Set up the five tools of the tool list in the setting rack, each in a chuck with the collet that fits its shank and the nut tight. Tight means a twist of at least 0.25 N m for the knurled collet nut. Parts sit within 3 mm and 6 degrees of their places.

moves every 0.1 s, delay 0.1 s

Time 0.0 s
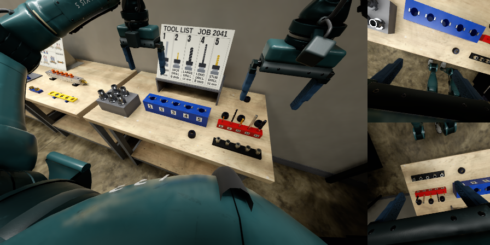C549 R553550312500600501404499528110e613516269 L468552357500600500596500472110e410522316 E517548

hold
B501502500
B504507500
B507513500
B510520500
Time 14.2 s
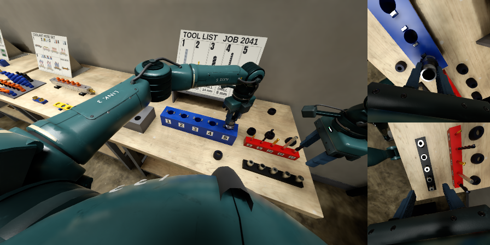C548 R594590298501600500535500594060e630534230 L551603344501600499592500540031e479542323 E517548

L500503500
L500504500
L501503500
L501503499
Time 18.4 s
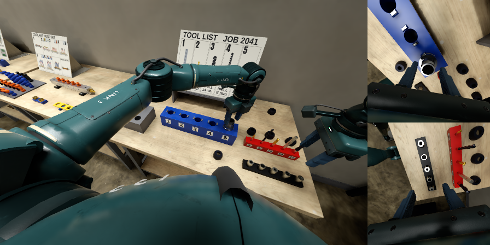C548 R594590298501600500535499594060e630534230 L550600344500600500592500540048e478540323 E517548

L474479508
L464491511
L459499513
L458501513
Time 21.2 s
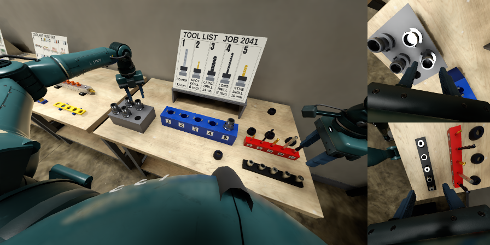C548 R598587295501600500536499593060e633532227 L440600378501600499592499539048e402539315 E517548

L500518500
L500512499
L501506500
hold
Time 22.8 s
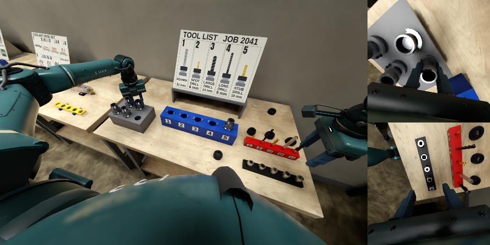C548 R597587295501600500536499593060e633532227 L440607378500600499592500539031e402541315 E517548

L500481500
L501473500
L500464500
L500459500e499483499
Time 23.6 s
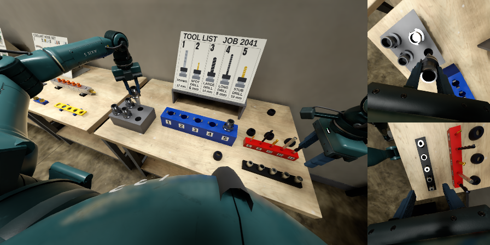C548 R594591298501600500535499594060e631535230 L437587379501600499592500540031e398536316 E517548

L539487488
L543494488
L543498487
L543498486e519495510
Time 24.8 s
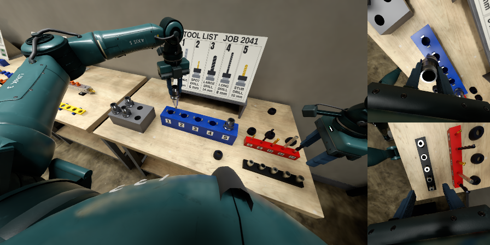C548 R597587295501600500536499593060e633532227 L496577361500600499592500540031e431528327 E517548

L544498487
L544498487
L543498487
L543499487
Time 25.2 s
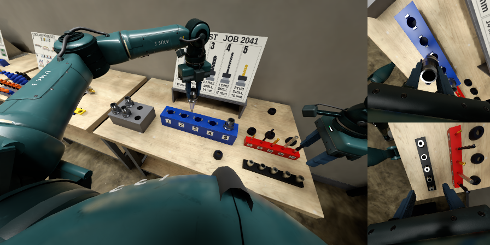C548 R597587295501600500536500593060e633532227 L515577355500600499592500540031e447528329 E517548

L544498487
L542500488e539496495
L533512490
L521527494
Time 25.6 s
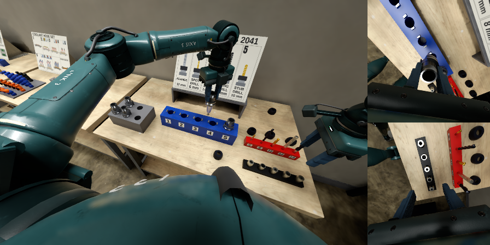C548 R598587295501600500536499593060e633532227 L533578349500600499592500540031e463528327 E517548

L510537497
L502538499
L500532499
L499526499
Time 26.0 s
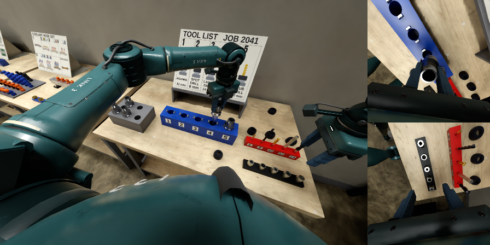C548 R597587295501600500536499593060e633532227 L537593348501600499592500540031e465536327 E517548

L500518500
L500511500
L500504499
hold
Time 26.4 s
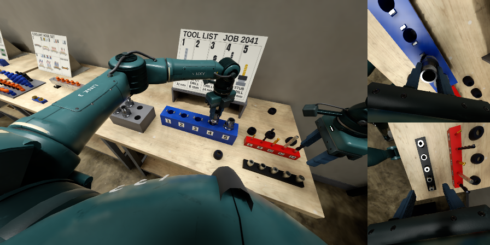C548 R597587295501600500536499593060e633532227 L537600348501600499592500540031e466538327 E517548

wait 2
L500499500
L500500500
L500501500
L500502500
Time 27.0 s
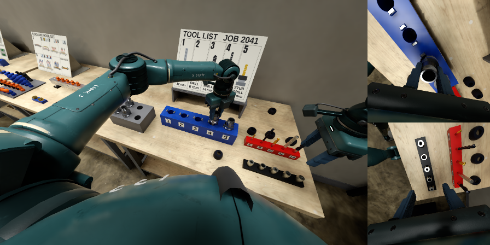C548 R597587295501600500536500593060e633532227 L537601348501600499592500540031e466539327 E517548

L500502500
L500501500
L501501500
L501501500
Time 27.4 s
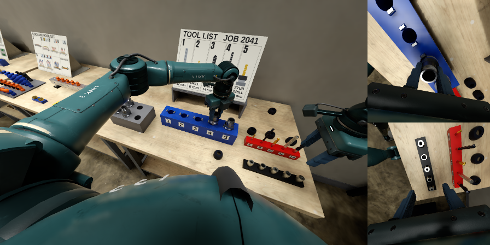C548 R597587295501600500536499593060e633532227 L537602348500600499592500540031e466540327 E517548

L501501500
hold
hold
hold
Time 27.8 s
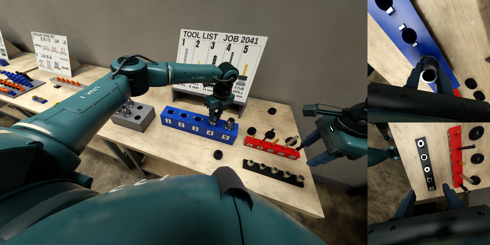C548 R597587295501600500536499593060e633532227 L537603348500600499592500540031e466540327 E517548

hold
L501500500
L501501500
hold
L502501501
hold
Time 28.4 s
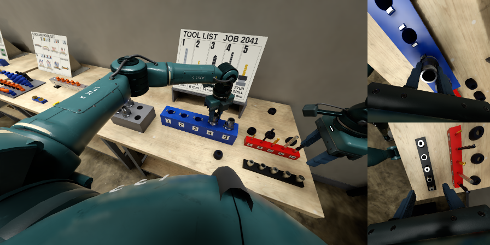C548 R597587295501600500536499593060e633532227 L537604348500600499592500540031e466540327 E517548

hold
L502502500
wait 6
L501501501
L500502500
hold
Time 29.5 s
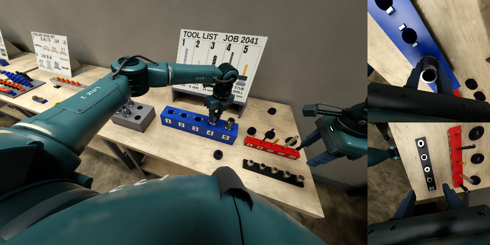C548 R598587295501600500536499593060e633532227 L537604348500600499592501540031e466540327 E517548

hold
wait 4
L500502500
hold
hold
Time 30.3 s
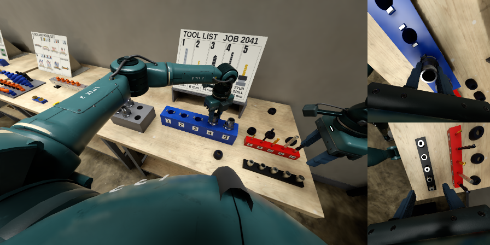C548 R597587295501600500536499593060e633532227 L537604348500600499592500540031e465541327 E517548

L501500500
hold
hold
L501500500500500500517
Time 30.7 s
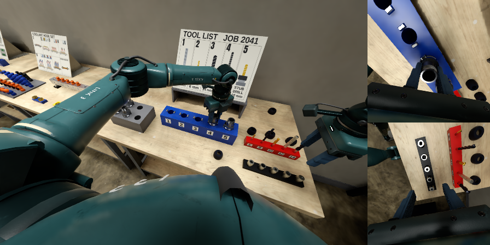C548 R597587295501600500536499593060e633532227 L537605348500600499592500540031e465541327 E517548

hold
L500500500
hold
hold
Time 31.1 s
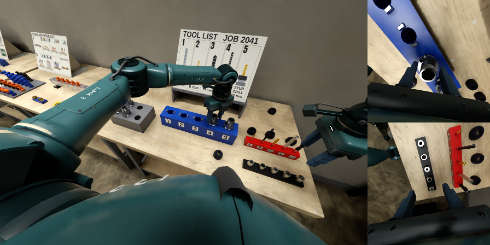C548 R597587295501600500536499593060e633532227 L537605348500600499592500540048e465541327 E517548

hold
L500496500
L500490500
L500482500
L499477500501501500500
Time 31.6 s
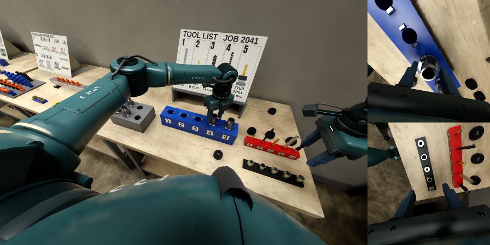C548 R597587295501600500536499593060e633532227 L537603348500600499592500540048e465540327 E517548

L495470501
L489468502
L477477504
L465489506
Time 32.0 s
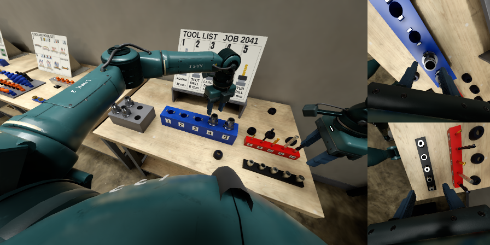C548 R597587295501600500536499593060e633532227 L533590348501600500592499539048e459533328 E517548

L457496507
L456498506
L455500506
L454501506
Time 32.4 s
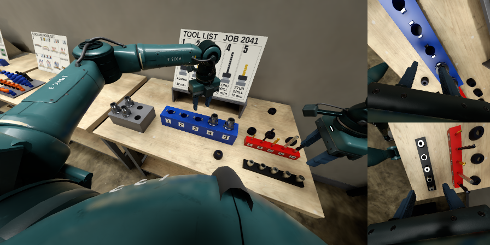C548 R597587295501600500536499593060e633532227 L515588351501600500592499539048e441532329 E517548

L454501506
L455501506
L456500506
L456500506
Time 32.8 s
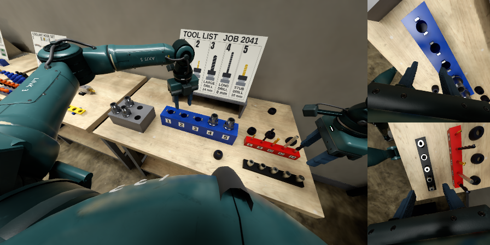C548 R598587295501600500536499593060e633532227 L495588354501600500592499539048e424533326 E517548

L456500506
L455501507
L456501507e469498484
L456500507
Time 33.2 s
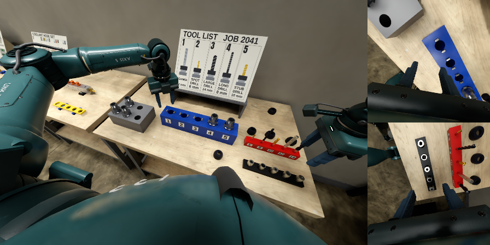C548 R597587295501600500536499593060e633532227 L476589357501600500592499539048e409533319 E517548

L456500506
L455501505
L456500506
L457499507
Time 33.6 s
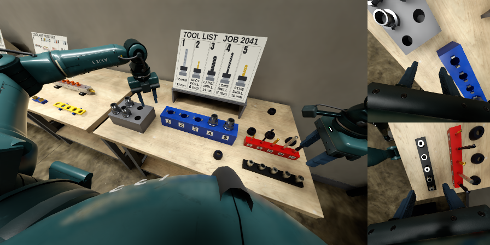C548 R597587295501600500536500593060e633532227 L457589360501600500592499539048e397534311 E517548

L456499507
L455500508
L456502507
L458506505
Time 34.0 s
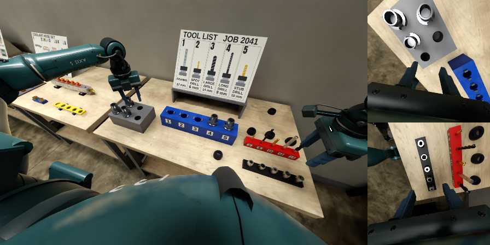C548 R597587295501600500536499593060e633532227 L438589363501600500592499539048e390535304 E517548

L470518504
L484530503
L494532501
L499527500
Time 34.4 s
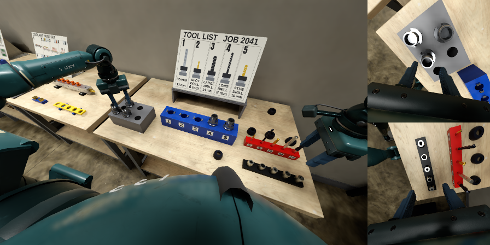C548 R598587295501600500536499593060e633532227 L427598365500600500592500539048e387538302 E517548

L501519500
L500513500
L500506500
hold
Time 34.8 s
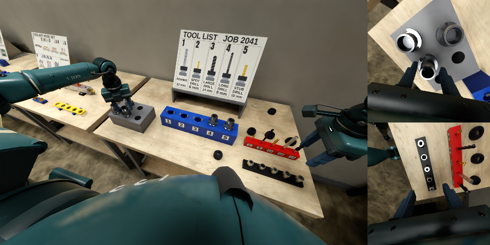C548 R597587295501600500536499593060e633532227 L427606365500600500592500539048e388539302 E517548

hold
hold
L500500500500500500460
L500500500500500500460
L500500500500500500460
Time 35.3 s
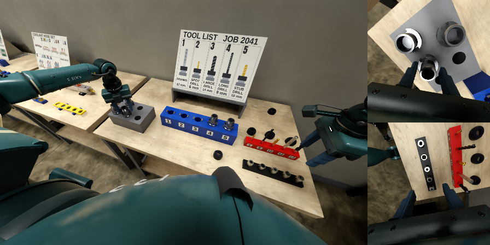C548 R597587295501600500536499593060e633532227 L427606365500600500592500539038e388539302 E517548

L500500500500500500466
hold
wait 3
L501496501
L500492501
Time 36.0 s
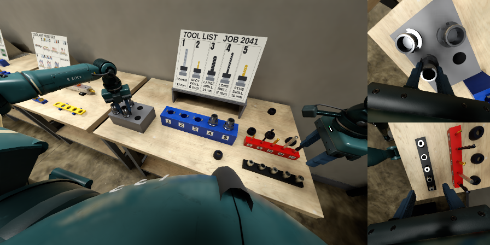C548 R597587295501600500536499593060e633532227 L427606365500600500592500539031e388539302 E517548

L500484501
L500479500
L500472500e499490499
Re500502500 L500467500
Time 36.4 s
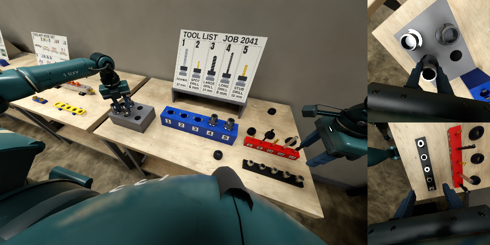C548 R597587295501600500536499593060e633532227 L427600365500600500592500539031e387538301 E517548

L501463500e500490500
L503461499
L512460499
L522467497
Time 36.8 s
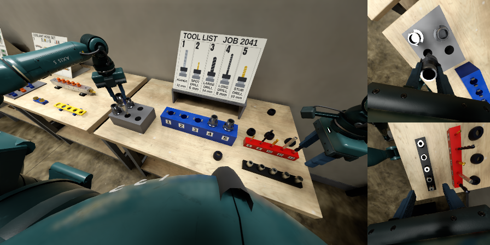C548 R594591297501600500535500594060e631535230 L425586366500600500592500540031e385537303 E517548

L534480496
L543493494
L546498494e518495517
L545498495
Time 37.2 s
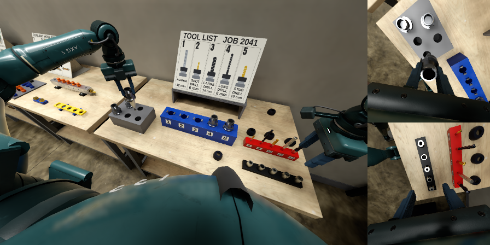C548 R594591298501600500535499594060e631536230 L442581364500600500592500540031e391535310 E517548

L544497496
L544497496
L544498496
L546498495e528494518
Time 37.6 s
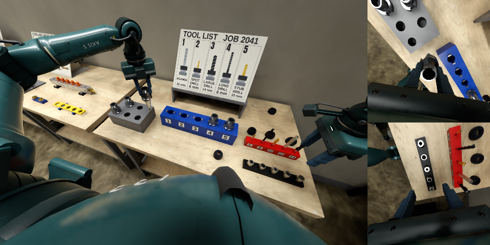C548 R597587295501600500536499593060e633532227 L465576360500600500592500539031e405529316 E517548

L546499495
L545499495
L546500494
L547500494
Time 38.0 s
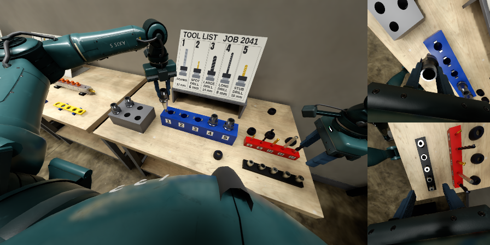C548 R597587295501600500536500593060e633532227 L484577358500600500592500539031e418529323 E517548

L547499495
L546497496
L545498496e539495508
L543500496
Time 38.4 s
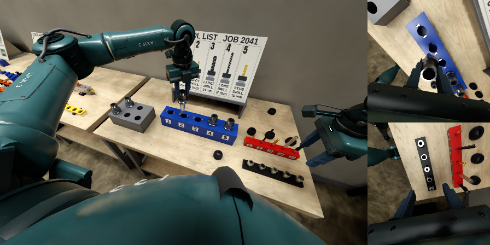C548 R597587295501600500536499593060e633532227 L505577356500600500592500539031e435528328 E517548

L539506496
L535515496
L520526497
L505535499
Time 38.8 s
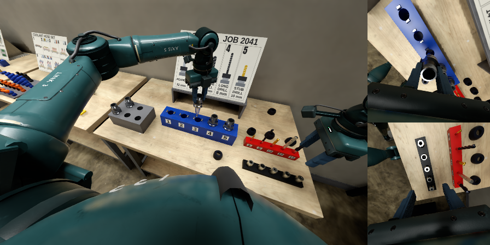C548 R594590298501600500535500594060e630535230 L515587356500600500592500540031e445533331 E517548

L498535501
L499531501
L500524500
L500519499
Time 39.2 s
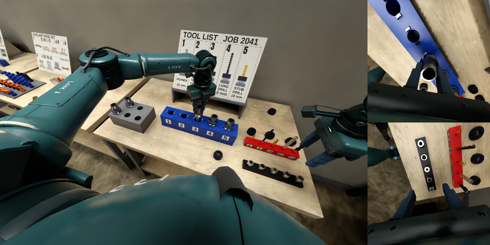C548 R594590297501600500535499594060e631535230 L515601356500600500592500540031e445540331 E517548

L500512500
L500508500
hold
hold
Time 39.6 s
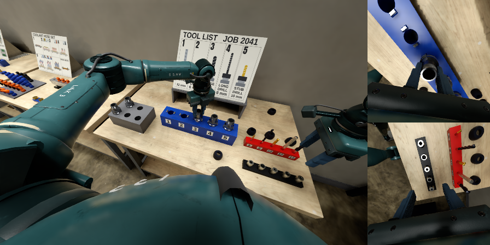C548 R594590298501600500535499594060e631535230 L515606357500600500592500540031e445543331 E517548

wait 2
L499499500
L499500500
L499502500
L499503500
L499503500
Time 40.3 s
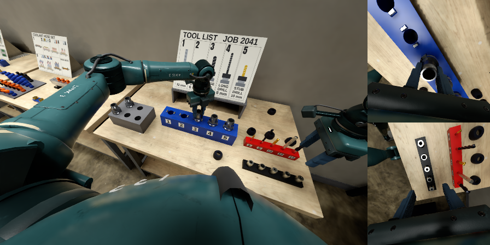C548 R594590298501600500535499594060e630535230 L515606356501600500592499540031e445543331 E517548

L499502500
L499500500
L499501500
hold
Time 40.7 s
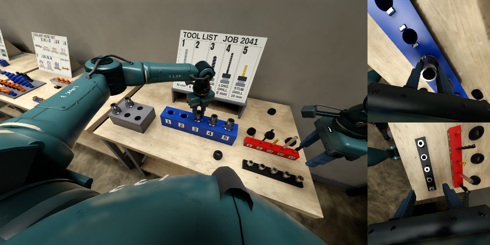C548 R594590298501600500535499594060e630535230 L515607356501600500592499540031e445543331 E517548

L499501500
L499502500
hold
hold
hold
L500499500
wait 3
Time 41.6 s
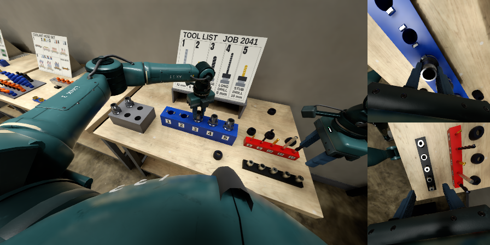C548 R594590298501600500535499594060e630535230 L515608356500600500592500540031e446544331 E517548

L500498500
hold
hold
hold
L500500500500500500517
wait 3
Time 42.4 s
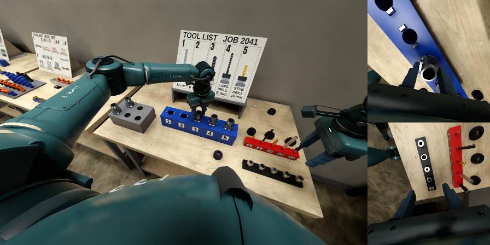C548 R594590298501600500535499594060e631535230 L515607357500600500592500540048e446544331 E517548

hold
hold
L499498500
L499494500
L499486501
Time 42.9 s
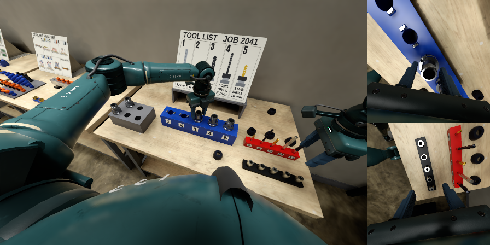C548 R594590298501600500535499594060e631535230 L515607357500600500592500540048e446543331 E517548

L499478501
L495471502
L489469503
L477478507
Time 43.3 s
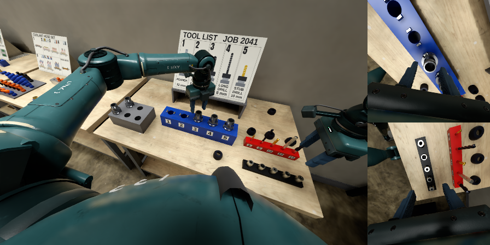C548 R594590298501600500535499594060e630535230 L513597357500600500592500540048e444539331 E517548

L467490510
L460497512
L458499511
L457500511
